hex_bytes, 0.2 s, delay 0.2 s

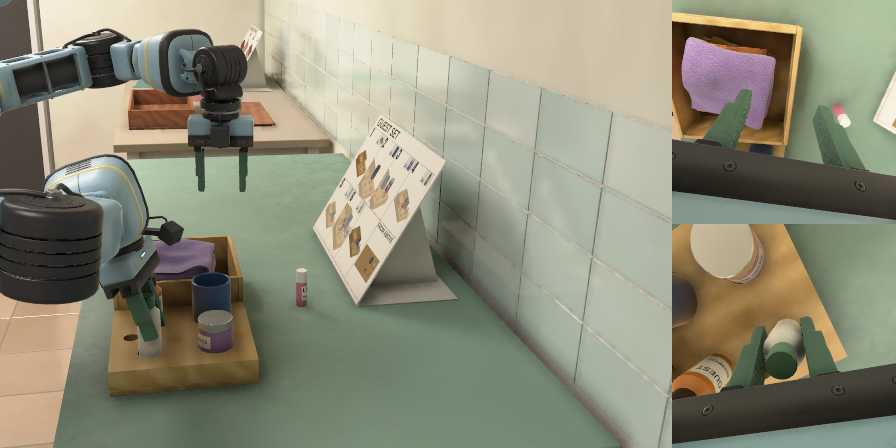R -252 508 1005, 30 95 -2, -6 0 -100, 32. L -194 387 1327, -1 100 0, 100 1 8, 61. Base. Camera 1391, 1 33 95, 100 -2 0

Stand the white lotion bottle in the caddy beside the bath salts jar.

7ED7FF846800800800CC980080080080080080071E800800800
